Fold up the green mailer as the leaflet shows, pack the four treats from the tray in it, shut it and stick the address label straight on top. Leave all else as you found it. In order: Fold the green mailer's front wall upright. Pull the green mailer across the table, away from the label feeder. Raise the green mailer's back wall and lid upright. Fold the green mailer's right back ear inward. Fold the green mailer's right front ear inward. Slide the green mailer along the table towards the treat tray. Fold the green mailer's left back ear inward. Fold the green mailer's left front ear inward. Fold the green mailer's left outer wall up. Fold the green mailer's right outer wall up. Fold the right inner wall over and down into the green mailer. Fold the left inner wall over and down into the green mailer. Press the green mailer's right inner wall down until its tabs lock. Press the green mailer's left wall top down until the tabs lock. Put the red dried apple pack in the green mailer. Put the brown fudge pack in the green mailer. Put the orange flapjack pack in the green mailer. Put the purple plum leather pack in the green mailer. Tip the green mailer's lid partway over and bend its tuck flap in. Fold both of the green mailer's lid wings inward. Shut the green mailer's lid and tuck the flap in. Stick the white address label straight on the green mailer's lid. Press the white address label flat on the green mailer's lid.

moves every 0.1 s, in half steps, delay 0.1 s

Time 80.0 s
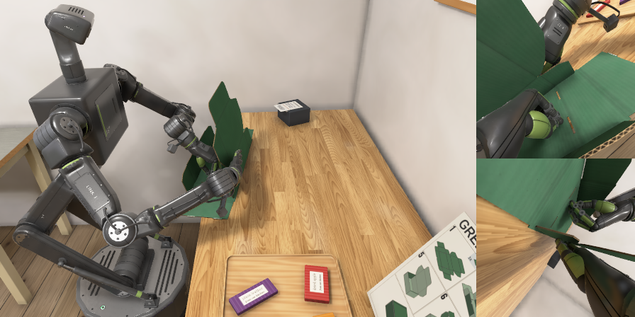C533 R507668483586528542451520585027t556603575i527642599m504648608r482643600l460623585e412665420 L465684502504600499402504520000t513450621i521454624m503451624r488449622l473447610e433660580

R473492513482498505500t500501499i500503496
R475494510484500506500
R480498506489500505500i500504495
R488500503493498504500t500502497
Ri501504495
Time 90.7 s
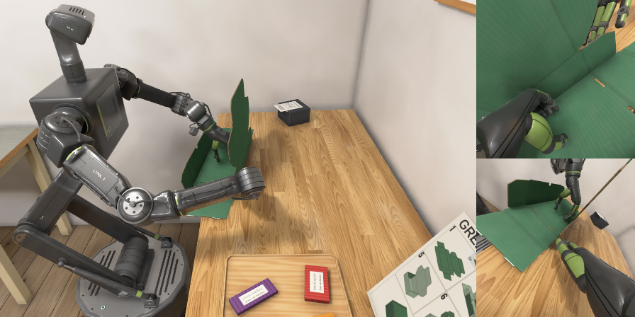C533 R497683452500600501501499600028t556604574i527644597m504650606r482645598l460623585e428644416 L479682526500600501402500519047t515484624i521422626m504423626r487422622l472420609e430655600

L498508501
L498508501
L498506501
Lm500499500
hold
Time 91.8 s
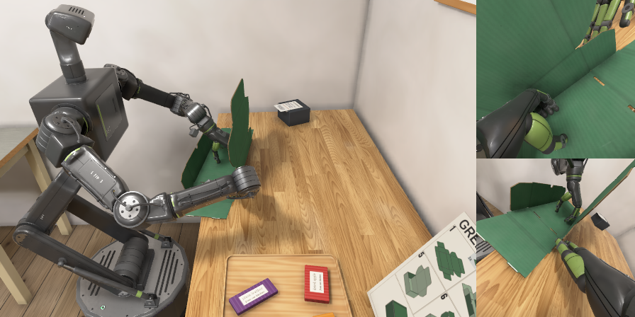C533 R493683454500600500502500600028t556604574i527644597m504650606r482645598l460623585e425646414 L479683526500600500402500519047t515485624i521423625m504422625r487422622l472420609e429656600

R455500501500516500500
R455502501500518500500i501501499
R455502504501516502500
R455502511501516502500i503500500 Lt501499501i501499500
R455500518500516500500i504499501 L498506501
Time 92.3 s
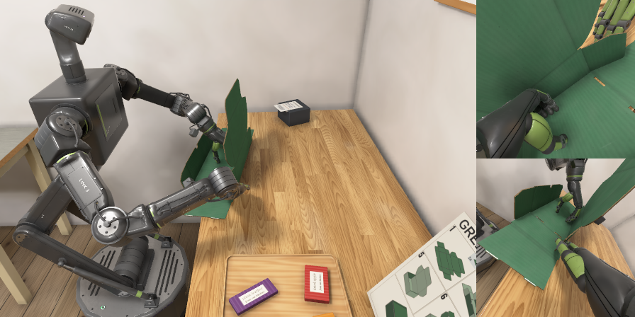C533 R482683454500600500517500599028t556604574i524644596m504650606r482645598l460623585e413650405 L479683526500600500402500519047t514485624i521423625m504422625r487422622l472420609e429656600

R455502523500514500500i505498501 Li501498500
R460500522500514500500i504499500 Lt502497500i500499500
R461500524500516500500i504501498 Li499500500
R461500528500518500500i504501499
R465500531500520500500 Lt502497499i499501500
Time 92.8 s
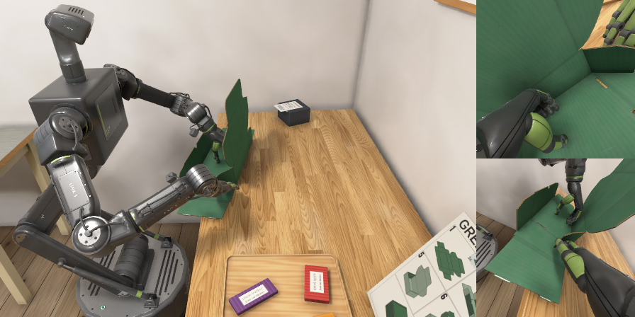C533 R471684459500600500532499595027t556604574i527642598m504650606r482645598l460623585e403652399 L479683526500600500402500519048t514485625i522422625m504422625r487422622l472420609e429655600

R469500533500520500500e483500492
R471500536500520500500i501501499 Lt503496499i500501500
R474500537500518500500i501501498
R476500540500518500500i500501498
R477498542500518500500
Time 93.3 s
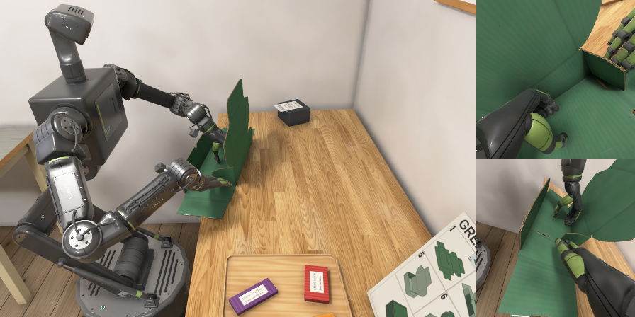C533 R463685467500600500550500587028t556604574i528643597m504650606r482645598l460623585e398654398 L479684525500600500402500519045t516483624i521422625m504423625r487422622l472420609e429655600

R478498543500520500500i499500500 Lt500500501m500498500
R483500543498520501500i500501500
R488500544498522501500i499500501m501504494
R492498542500522500500 Lt500501500m500501500
R495496535500518500500m501505493 Lt499502500
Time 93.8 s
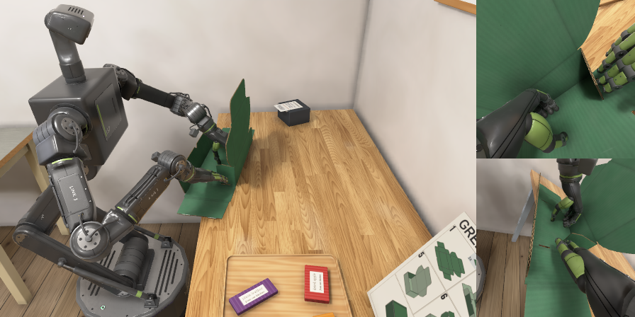C533 R458685478500600500566500576028t556604574i528644596m504650607r482645598l460623585e399659403 L479683525500600500402500519045t516482624i521422625m504421625r487422622l472420609e429655600

R498496523499512498500m501505492
R501496512499506498500m501505492
Rm501505492 Lt499502500
Rm501504492 Lt498502500
Lt498503500
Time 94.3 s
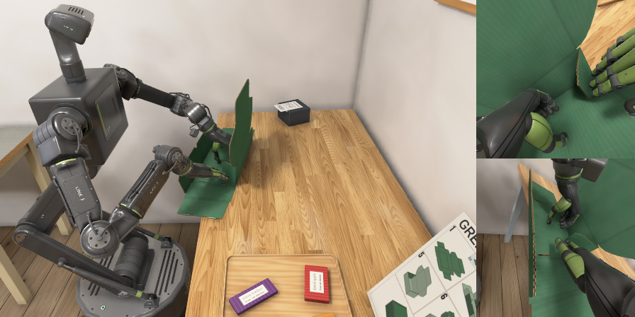C533 R457685483500600500573500568029t556604574i527644597m504652605r482645598l460623585e401662407 L480683525500600500402500519045t516483624i521423625m504422625r487422622l472420609e429655600

Rm501500497 Li500499500
Rm501502495
Rm501503495
Rm501503496 Lt497504500
hold
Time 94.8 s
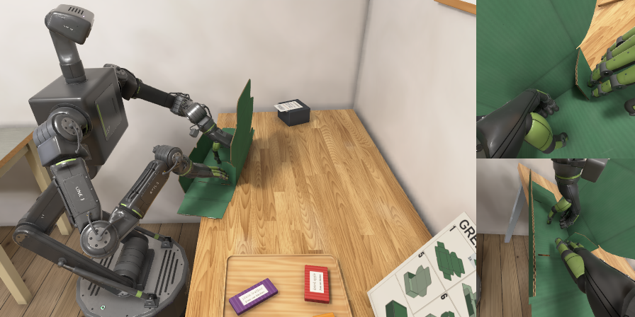C533 R458685483500600500573500568029t556604574i527644597m505653599r482645598l460623585e401662407 L480683525500600500402500519045t516483624i521423625m504422625r487422622l472420609e429655600

hold
R497498488502496499500m500502499 Lt498503501
R494498473503494498500m500501500 Lt498503501
R489496455506490494500 Li500498501
R485498445506488494500 Li500499500
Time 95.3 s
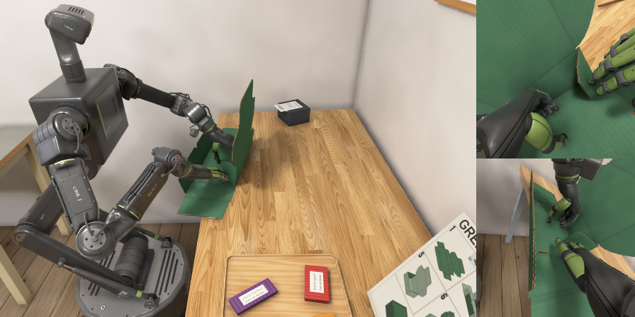C533 R457685480501600501571499570030t556604574i527644597m505655597r482645598l460623585e399661404 L480683525500600500402500519047t515484624i521422625m504422625r487422622l472420609e429655600

R482498440507486493500m500499503 Li500501500
R478500442509484492500m500498504
R470502441510482493500
R463506441510482493500
R457508447512482492500
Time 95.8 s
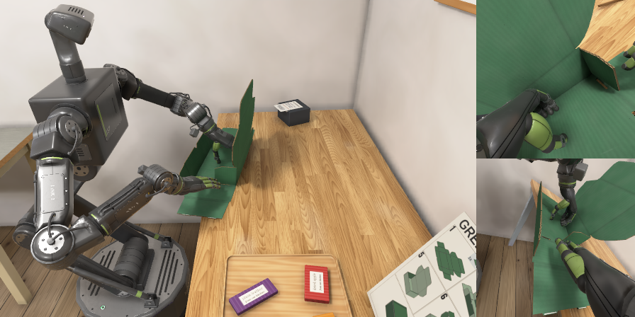C533 R452685465507599509560489579030t556604574i527644597m505654601r482645598l460623585e382647389 L480683525500600500402500519047t514484625i521422625m504422625r487422622l472420609e429655600

R453510455512482492500
R451512470510484493500 Lt499504500
R451512487510486493500
R447510500511488495500 Lt500504500
R444508506511490495500
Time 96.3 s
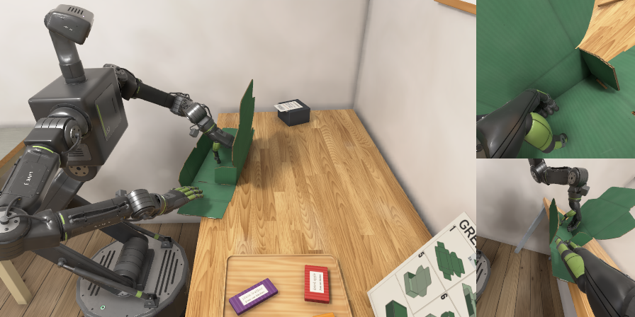C533 R440688455512597521546476585029t556604574i527644597m505653602r482645598l460623585e369624380 L479683525500600500402500519046t514484625i521422625m504422625r487422622l472420609e429655600

R445510511511490495500
R445512511509492496500e504454499 Lt500504500
R449512517507494496500 Le498500504
R455510530507498496500
R466510539 Lt500499500i500499500
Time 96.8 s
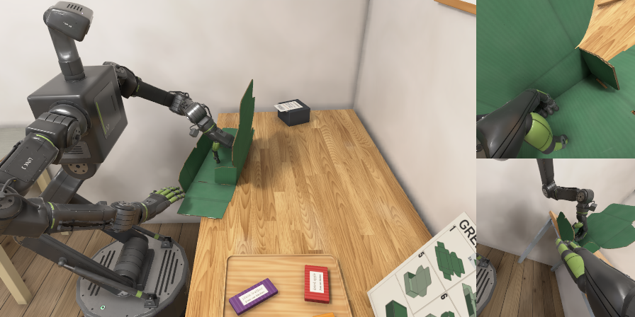C533 R426691458514594530539467586029t556604574i527644597m505653602r482645598l460623585e370609378 L480683525500600500402500519049t514487624i521423625m504422625r487422622l472420609e429654600

R485502539 Lt501497500i500502500m500501500
R496506537500502500500 Lt501492500i500504500m500502500
R501506533502504499500 Lt501488499i500506500m500503500
R507504532
R512504528500502500500 Lt501492499i500503500m500501500
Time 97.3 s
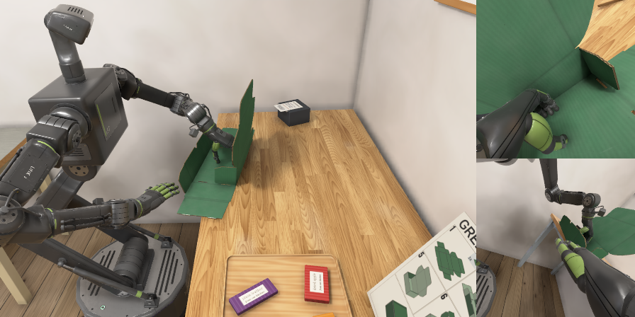C533 R421693467516593532540464584029t556604574i527644597m505653602r482645598l460623585e368619379 L479683525500600500402500519045t515484624i521424625m504424625r487422622l472420609e429655600

R513502520e508528504 Lt500499500i500501500m500499500
Lt500503501i500499500m500498500
Lt500505501
R497500502 Li500498500
Lt500506500
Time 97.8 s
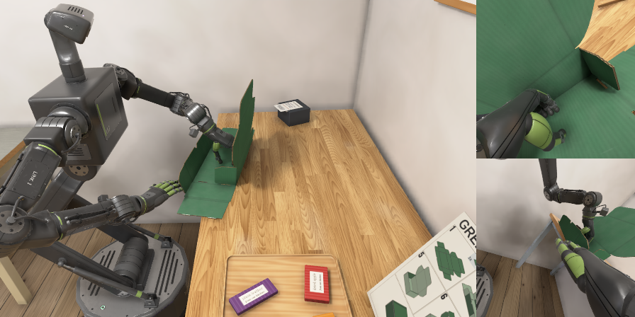C533 R423694471516593532540464584029t556604574i527644597m505653602r482645598l460623585e369625380 L479683525501600500402501519037t515476624i521425625m504424625r487422622l472420609e429655600

hold
Li500498500m500499500
L497504502t500504501
L497500502
hold
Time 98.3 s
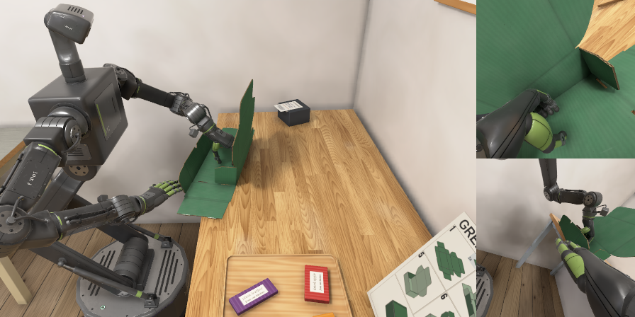C533 R423694471516593532540464584029t556604574i527644597m505653602r482645598l460623585e369625380 L479684525500600500402500519041t515480624i521424625m504423625r487422622l472420609e429655600

hold
R504496499
R511496495
R517494493498502501500
R520494491
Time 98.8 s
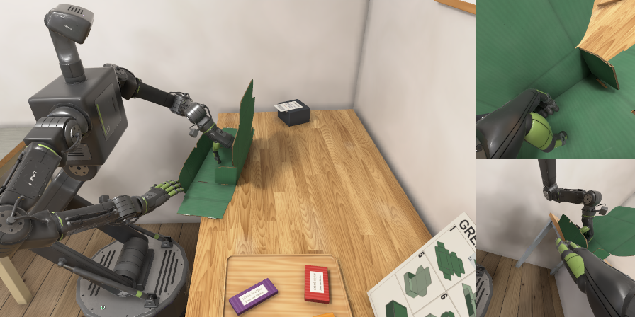C533 R425694470516593532541464584029t556604574i527644597m505653602r482645598l460623585e369625380 L479683525500600501402500519042t516480624i521423625m504423625r487422622l472420609e429655600

R524494489
R525494490
R523492492498502501500
R525492490
R524494493497504499500
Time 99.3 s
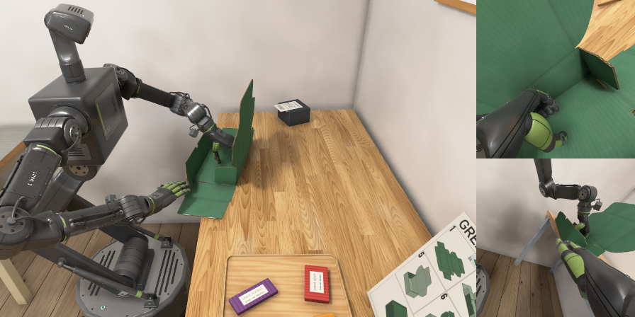C533 R431692467515594531542466584029t556604574i527644597m505653602r484644598l460623585e370626380 L479683525500600501402500519043t516481624i521423625m504423625r487422622l472420609e429655600

R523496494498504501500r498501499
R518498495498504501500
R512498497
R504498499r498501499
hold
